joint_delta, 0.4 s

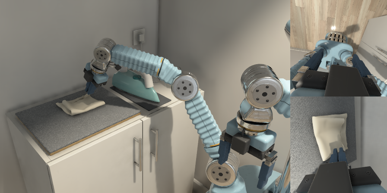R joints 63 8 16 53 -27 78 -57, 301 -731 888, 10 -46 -88, 3 -89 46, 7. L joints -62 19 -9 64 -10 113 51, 312 -20 957, 0 0 -100, 0 -100 0, 94. Torso joints 245. Camera 816 200 1428, -58 -66 -48, -75 66 0

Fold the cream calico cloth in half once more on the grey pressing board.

R486519493500449500499499
